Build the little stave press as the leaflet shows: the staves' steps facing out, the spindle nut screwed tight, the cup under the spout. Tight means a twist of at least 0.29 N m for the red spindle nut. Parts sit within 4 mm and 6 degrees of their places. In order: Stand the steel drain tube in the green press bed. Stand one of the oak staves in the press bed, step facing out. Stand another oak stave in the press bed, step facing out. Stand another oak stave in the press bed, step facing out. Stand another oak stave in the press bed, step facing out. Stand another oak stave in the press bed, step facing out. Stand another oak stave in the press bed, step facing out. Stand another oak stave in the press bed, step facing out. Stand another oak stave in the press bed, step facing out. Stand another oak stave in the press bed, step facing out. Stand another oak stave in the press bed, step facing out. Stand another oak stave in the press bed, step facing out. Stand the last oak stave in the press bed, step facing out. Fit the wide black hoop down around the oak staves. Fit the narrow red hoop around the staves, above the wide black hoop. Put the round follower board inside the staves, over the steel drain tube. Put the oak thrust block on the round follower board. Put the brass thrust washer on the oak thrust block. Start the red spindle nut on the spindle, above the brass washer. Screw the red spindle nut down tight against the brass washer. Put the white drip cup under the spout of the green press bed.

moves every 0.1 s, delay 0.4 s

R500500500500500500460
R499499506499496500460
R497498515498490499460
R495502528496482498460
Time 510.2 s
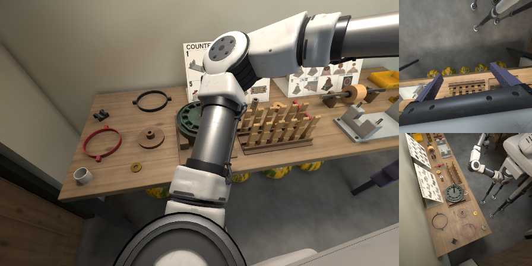C550 R585561287500600501404500474110e515538330

R493509541495475498460
R492516551494470497500
R492519554494468496500
R492521555495467495500
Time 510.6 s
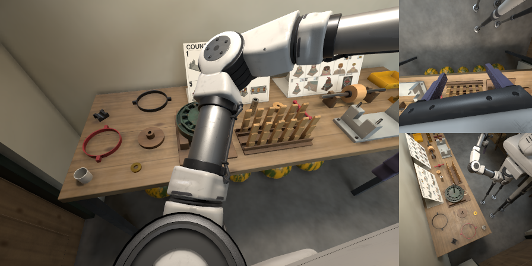C550 R585561290500600499405500467090e513538331

R492522556496467494500
R492522556496467494500
R492521557497467493500
R492522557498467493500e471519501
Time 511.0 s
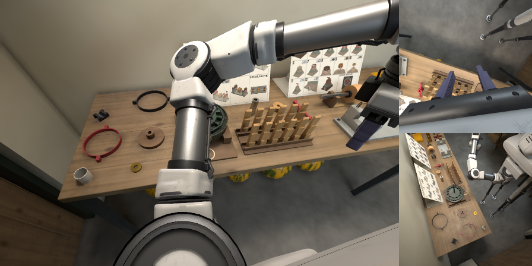C550 R581567311508599492430500429050e498543335

R492522557499467493500
R492522558500468493500
R492521559501468493500
R491521559501467493500
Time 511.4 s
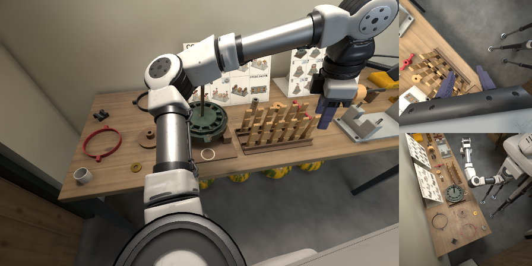C550 R578576335521598493471500404050e483550337

R491522559502467492500
R491522559504467493500
R490521559504467494500
R490522559505468494500e499510501
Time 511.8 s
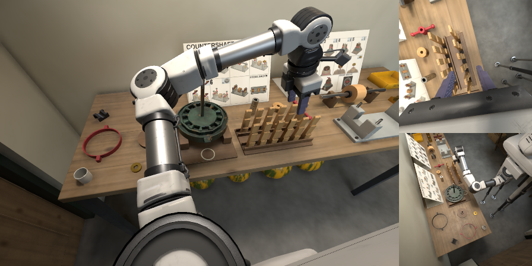C550 R574585359531595505517500402050e473557336

R489524559506468494500e504512503
R490529555506468495500
R491532550506469496500
R494533536506475497500
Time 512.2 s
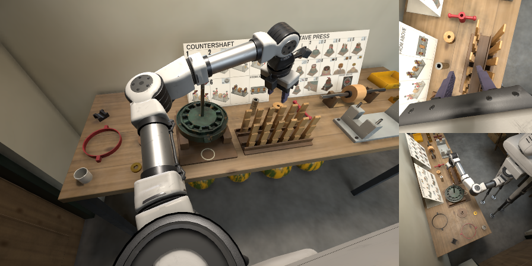C550 R570594384533591524561499421050e469560336

R496528520504484499500
R499518507503492500500
R500508502
hold
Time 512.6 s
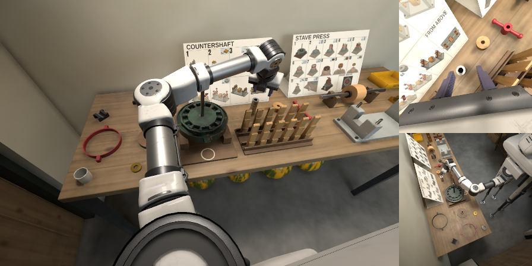C550 R565605404525587542587499451050e472565337

R501500500500500500500
hold
R499504500
R497511500
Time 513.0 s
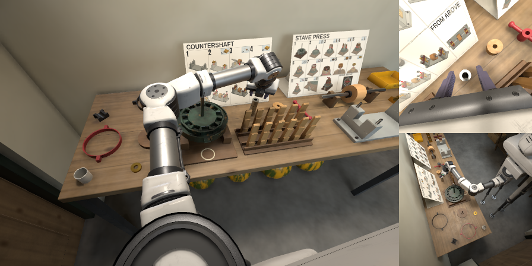C550 R564613410518585549594500465050e474569338

R497517501
R498520501
R499519500
R500516499
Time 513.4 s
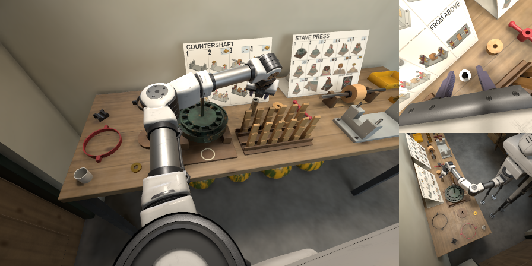C550 R564615410518585549594500465050e474569338

R500509500
R500504500
hold
R500501499500500500460
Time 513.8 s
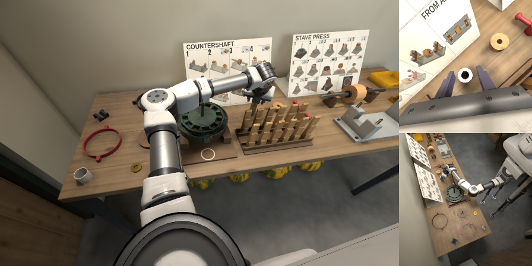C550 R563621410518585549594500465050e473573338

R500501500500500500460
R500500500500500500460
hold
hold
R500500500500500500465
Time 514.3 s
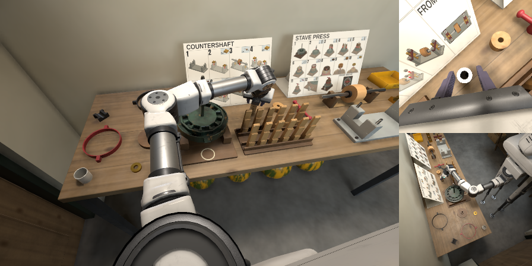C550 R563624410518585549594500465050e473574338

hold
hold
hold
hold
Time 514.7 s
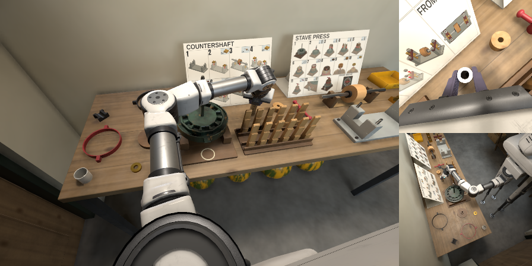C550 R563624410518585550594500465030e473574338

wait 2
R500487500
R499472500
R495453499
R489442496
R480438492
R472441488
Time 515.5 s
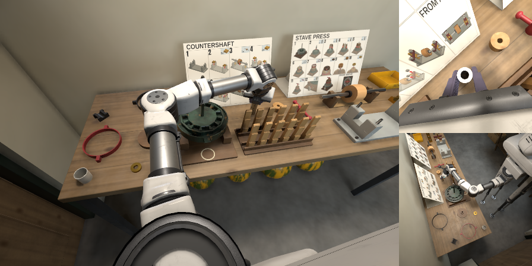C550 R563621410518585549594500465029e473573338

R465447484
R459451482
R454456480
R452459478499499500500
